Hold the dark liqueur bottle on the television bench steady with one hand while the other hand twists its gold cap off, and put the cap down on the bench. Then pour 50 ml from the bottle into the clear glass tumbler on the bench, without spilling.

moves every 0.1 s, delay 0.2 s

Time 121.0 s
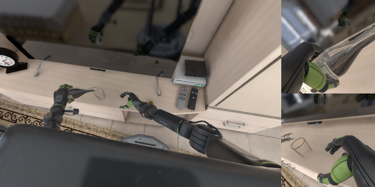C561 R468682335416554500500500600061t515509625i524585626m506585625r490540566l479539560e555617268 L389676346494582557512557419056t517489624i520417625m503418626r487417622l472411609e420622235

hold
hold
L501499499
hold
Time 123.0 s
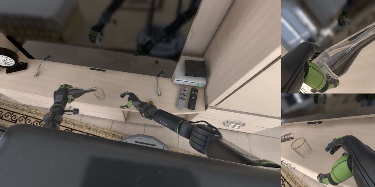C561 R468682335416554500500500600061t515509625i524585626m506585625r490540566l479539560e555617268 L389676346493582556512557418056t517489624i520417625m503418626r487417622l472411609e420622235

hold
hold
hold
hold
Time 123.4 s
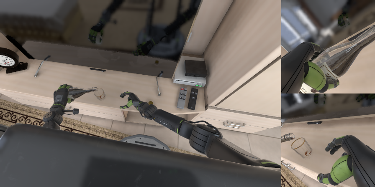C561 R468682335416554500500500600061t515509625i524585626m506585625r490540566l479539560e555617268 L389676345493582556512557418056t517489624i520417625m503418626r487417622l472411609e420622235

hold
hold
hold
hold
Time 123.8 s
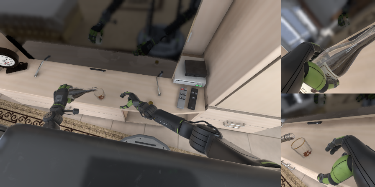C561 R468682335416554500500500600061t515509625i524585626m506585625r490540566l479539560e555617268 L389676345493582556512557418056t517489624i520417625m503418626r487417622l472411609e420622235

hold
hold
hold
hold
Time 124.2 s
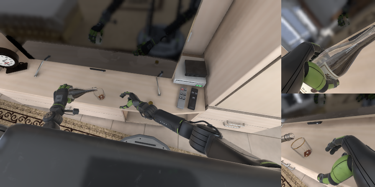C561 R468682335416554500500500600061t515509625i524585626m506585625r490540566l479539560e555617268 L389676345493582556512557418056t517489624i520417625m503418626r487417622l472411609e420622235

hold
hold
hold
hold
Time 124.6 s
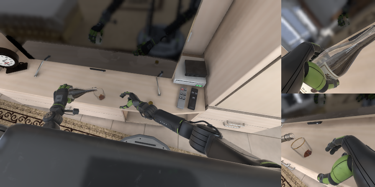C561 R468682335416554500500500600061t515509625i524585626m506585625r490540566l479539560e555617268 L389676345493582556512557418056t517489624i520417625m503418626r487417622l472411609e420622235

hold
hold
hold
hold
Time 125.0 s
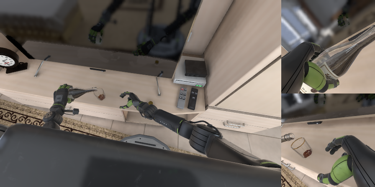C561 R468682335416554500500500600061t515509625i524585626m506585625r490540566l479539560e555617268 L389676345493582556512557418056t517489624i520417625m503418626r487417622l472411609e420622235

hold
hold
hold
hold
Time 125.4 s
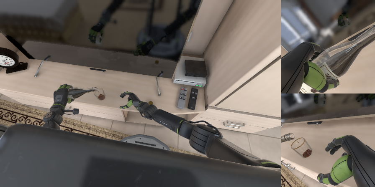C561 R468682335416554500500500600061t515509625i524585626m506585625r490540566l479539560e555617268 L389676345493582556512557418056t517489624i520417625m503418626r487417622l472411609e420622235

hold
hold
hold
hold
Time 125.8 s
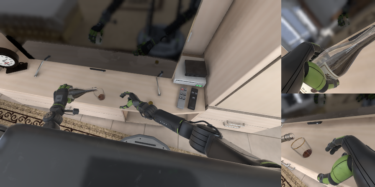C561 R468682335416554500500500600061t515509625i524585626m506585625r490540566l479539560e555617268 L389676345493582556512557418056t517489624i520417625m503418626r487417622l472411609e420622235

hold
hold
hold
hold
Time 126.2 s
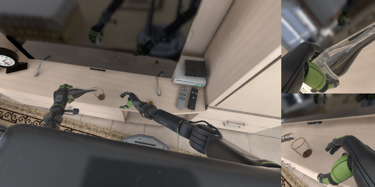C561 R468682335416554500500500600061t515509625i524585626m506585625r490540566l479539560e555617268 L389676345493582556512557418056t517489624i520417625m503418626r487417622l472411609e420622235

hold
hold
hold
hold
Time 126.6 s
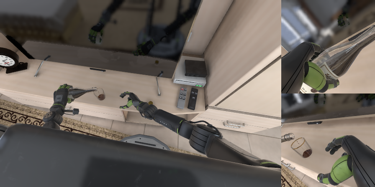C561 R468682335416554500500500600061t515509625i524585626m506585625r490540566l479539560e555617268 L389676345493582556512557418056t517489624i520417625m503418626r487417622l472411609e420622235

hold
hold
hold
hold
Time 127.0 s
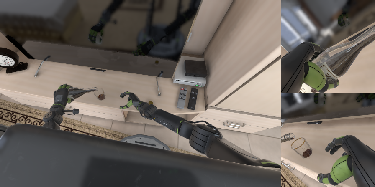C561 R468682335416554500500500600061t515509625i524585626m506585625r490540566l479539560e555617268 L389676345493582556512557418056t517489624i520417625m503418626r487417622l472411609e420622235

hold
hold
hold
hold
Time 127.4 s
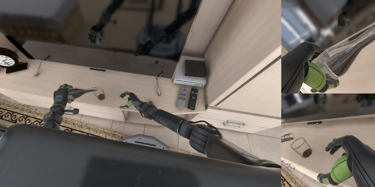C561 R468682335416554500500500600061t515509625i524585626m506585625r490540566l479539560e555617268 L389676345493582556512557418056t517489624i520417625m503418626r487417622l472411609e420622235

hold
hold
hold
hold
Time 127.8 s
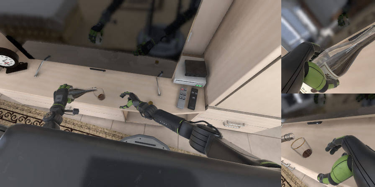C561 R468682335416554500500500600061t515509625i524585626m506585625r490540566l479539560e555617268 L389676345493582556512557418056t517489624i520417625m503418626r487417622l472411609e420622235

hold
hold
hold
hold
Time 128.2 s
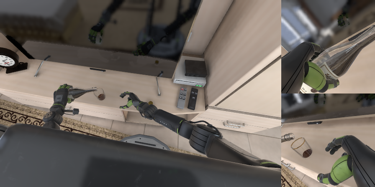C561 R468682335416554500500500600061t515509625i524585626m506585625r490540566l479539560e555617268 L389676345493582556512557418056t517489624i520417625m503418626r487417622l472411609e420622235

hold
hold
hold
hold
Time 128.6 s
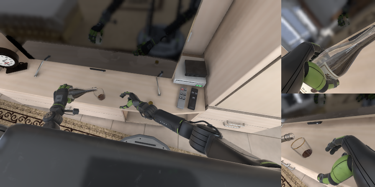C561 R468682335416554500500500600061t515509625i524585626m506585625r490540566l479539560e555617268 L389676345493582556512557418056t517489624i520417625m503418626r487417622l472411609e420622235

L500499500500500501500
hold
L500498500500500501500
hold
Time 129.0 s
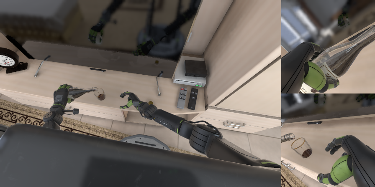C561 R468682335416554500500500600061t515509625i524585626m506585625r490540566l479539560e555617268 L389676346492582556511557419056t517489624i520417625m503418626r487417622l472411609e420622235

L501499499
Le496499498
Le496499498
Le495498499
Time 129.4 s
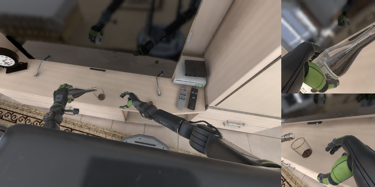C561 R468682335416554500500500600061t515509625i524585626m506585625r490540566l479539560e555617268 L389675346492582556511557418056t517489624i520417625m503418626r487417622l472411609e420622235

Le495498498
R500501501 Le495498498
Le495499498
Le495498498
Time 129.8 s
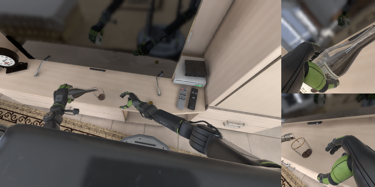C561 R468682335416554500500500600061t515509625i524585626m506585625r490540566l479539560e555617268 L389675346492582556511557419056t517489624i520417625m503418626r487417622l472411609e420622235

Le495498498
L500499499500500501500e495498498
Le495498498
L500499500500500501500
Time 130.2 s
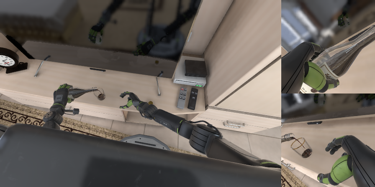C561 R468682335416554500500500600061t515509625i524585626m506585625r490540566l479539560e555617268 L389675346492582556511557419056t517489624i520417625m503418626r487417622l472411609e420622235

L500499500
hold
hold
hold
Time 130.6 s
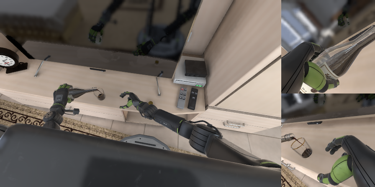C561 R468682335416554500500500600061t515509625i524585626m506585625r490540566l479539560e555617268 L389675346491582556511557419056t517489624i520417625m503418626r487417622l472411609e420622235

hold
hold
hold
hold
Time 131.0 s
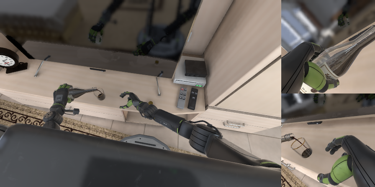C561 R468682335416554500500500600061t515509625i524585626m506585625r490540566l479539560e555617268 L389675346491582556510557419056t517489624i520417625m503418626r487417622l472411609e420622235

hold
hold
hold
hold
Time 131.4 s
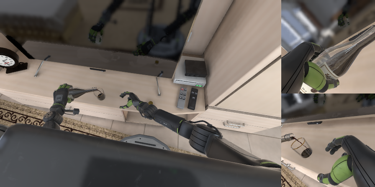C561 R468682335416554500500500600061t515509625i524585626m506585625r490540566l479539560e555617268 L389675346491582556510557419056t517489624i520417625m503418626r487417622l472411609e420622235

hold
hold
hold
hold
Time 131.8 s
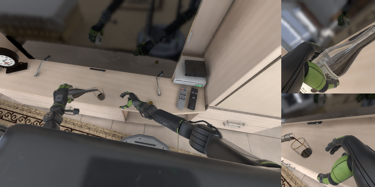C561 R468682335416554500500500600061t515509625i524585626m506585625r490540566l479539560e555617268 L389675346491582556510557419056t517489624i520417625m503418626r487417622l472411609e420622235

hold
hold
hold
hold
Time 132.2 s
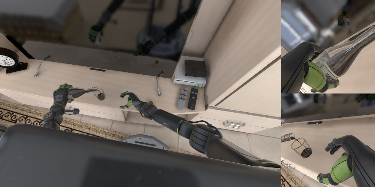C561 R468682335416554500500500600061t515509625i524585626m506585625r490540566l479539560e555617268 L389675346491582556510557419056t517489624i520417625m503418626r487417622l472411609e420622235

hold
hold
hold
hold
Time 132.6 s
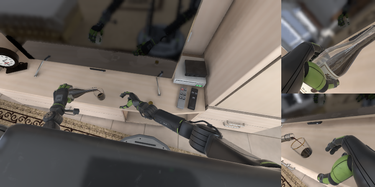C561 R468682335416554500500500600061t515509625i524585626m506585625r490540566l479539560e555617268 L389675346491582556510557419056t517489624i520417625m503418626r487417622l472411609e420622235

hold
hold
hold
hold
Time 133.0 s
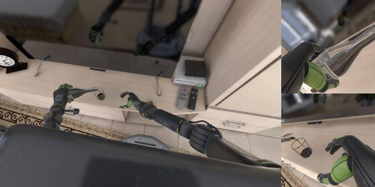C561 R468682335416554500500500600061t515509625i524585626m506585625r490540566l479539560e555617268 L389675346491582556510557419056t517489624i520417625m503418626r487417622l472411609e420622235

hold
hold
hold
hold
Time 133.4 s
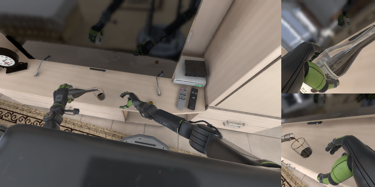C561 R468682335416554500500500600061t515509625i524585626m506585625r490540566l479539560e555617268 L389675346491582556510557419056t517489624i520417625m503418626r487417622l472411609e420622235

hold
hold
hold
hold
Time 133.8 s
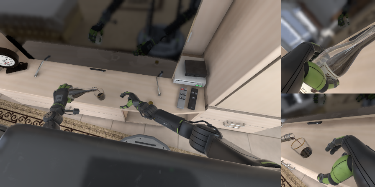C561 R468682335416554500500500600061t515509625i524585626m506585625r490540566l479539560e555617268 L389675346491582556510557419056t517489624i520417625m503418626r487417622l472411609e420622235

hold
hold
hold
hold
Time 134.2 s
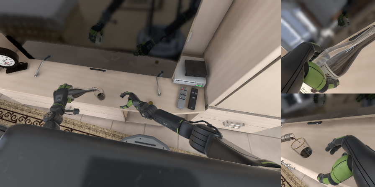C561 R468682335416554500500500600061t515509625i524585626m506585625r490540566l479539560e555617268 L389675346491582556510557419056t517489624i520417625m503418626r487417622l472411609e420622235

hold
hold
hold
hold
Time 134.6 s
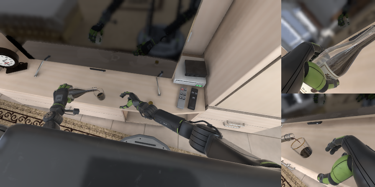C561 R468682335416554500500500600061t515509625i524585626m506585625r490540566l479539560e555617268 L389675346491582556510557419056t517489624i520417625m503418626r487417622l472411609e420622235

hold
hold
hold
hold
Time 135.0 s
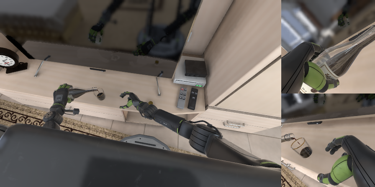C561 R468682335416554500500500600061t515509625i524585626m506585625r490540566l479539560e555617268 L389675346491582556510557419056t517489624i520417625m503418626r487417622l472411609e420622235

hold
hold
hold
hold
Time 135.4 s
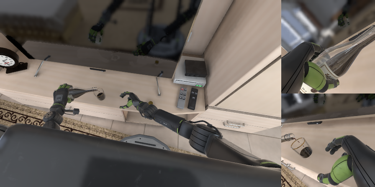C561 R468682335416554500500500600061t515509625i524585626m506585625r490540566l479539560e555617268 L389675346491582556510557419056t517489624i520417625m503418626r487417622l472411609e420622235

hold
hold
hold
hold
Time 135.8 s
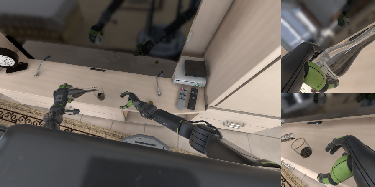C561 R468682335416554500500500600061t515509625i524585626m506585625r490540566l479539560e555617268 L389675346491582556510557419056t517489624i520417625m503418626r487417622l472411609e420622235

hold
hold
hold
hold
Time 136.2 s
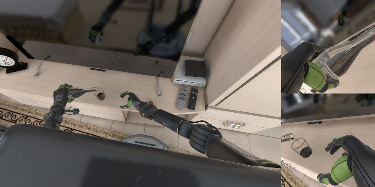C561 R468682335416554500500500600061t515509625i524585626m506585625r490540566l479539560e555617268 L389675346491582556510557419056t517489624i520417625m503418626r487417622l472411609e420622235

hold
hold
hold
hold
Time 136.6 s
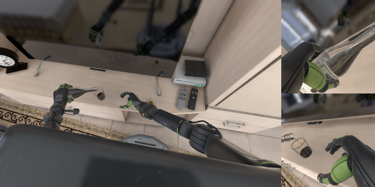C561 R468682335416554500500500600061t515509625i524585626m506585625r490540566l479539560e555617268 L389675346491582556510557419056t517489624i520417625m503418626r487417622l472411609e420622235

L500499499
L500499499500500501500
hold
L501499500
